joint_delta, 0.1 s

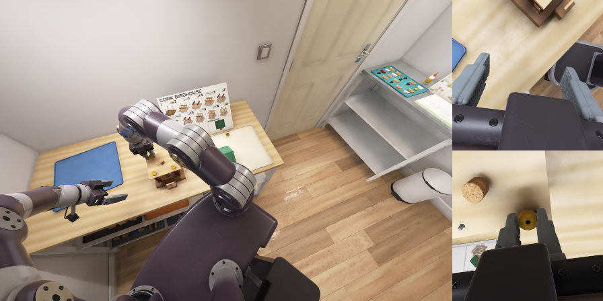R joints -5 55 21 61 0 42 -143, 561 -144 146, 0 0 -100, 52 85 0, 25. L joints -3 29 45 71 45 43 -121, 491 62 209, 2 -48 -88, -100 -4 0, 94. Torso joints 881. Base. Head -52 59. Camera -14 -54 891, 32 -41 -85, -79 -61 0

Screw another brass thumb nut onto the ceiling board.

R500503501499500497500476 B500500500
